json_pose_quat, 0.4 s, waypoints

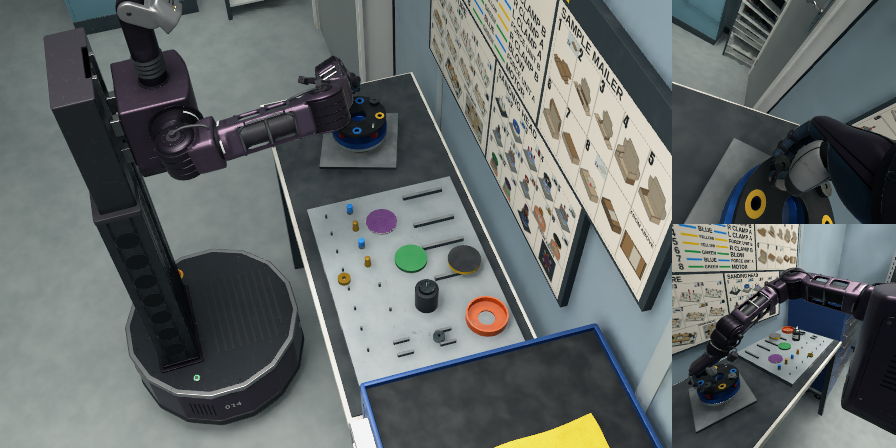R 489 134 116, -1 0 -100, 56 83 -1, 17, tips 12 23 104, 21 51 106, 5 55 106, -8 33 53, -17 33 48. Base. Camera 129 -1400 1577, 12 61 -78, 96 -28 -7
{"arm": {"position": [0.489, 0.134, 0.116], "rotation": [0.004, -0.292, -0.956, 0.003], "gripper": 0.017, "thumb": [0.012, 0.023, 0.104], "index": [0.021, 0.051, 0.106], "middle": [0.005, 0.055, 0.106], "ring": [-0.008, 0.033, 0.053], "little": [-0.017, 0.033, 0.048]}, "base": [0.000, 0.000, 0.000]}

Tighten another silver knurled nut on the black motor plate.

{"arm": {"position": [0.490, 0.133, 0.115], "rotation": [0.000, -0.569, -0.822, -0.001], "gripper": 0.002, "thumb": [0.014, 0.040, 0.098], "index": [0.019, 0.041, 0.102], "middle": [0.005, 0.044, 0.101], "ring": [-0.008, 0.033, 0.050], "little": [-0.017, 0.033, 0.046]}}
